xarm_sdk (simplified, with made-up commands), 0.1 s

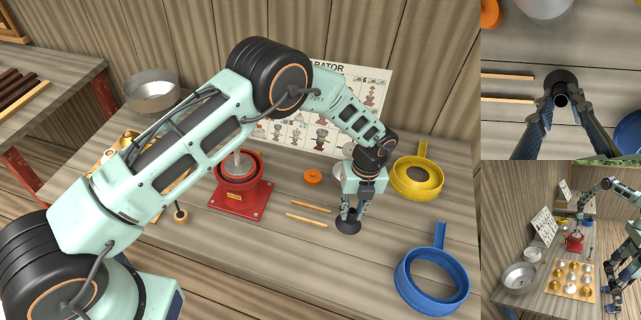R 461 -418 44, 1 0 -100, 17 -98 1, 25. Base. Camera -82 -286 815, 65 20 -73, 23 -97 -7
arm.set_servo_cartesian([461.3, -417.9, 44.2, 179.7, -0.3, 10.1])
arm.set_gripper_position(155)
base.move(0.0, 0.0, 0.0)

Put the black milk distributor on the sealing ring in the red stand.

arm.set_servo_cartesian([462.3, -416.9, 55.2, 179.7, -0.3, 10.1])
arm.set_gripper_position(78)
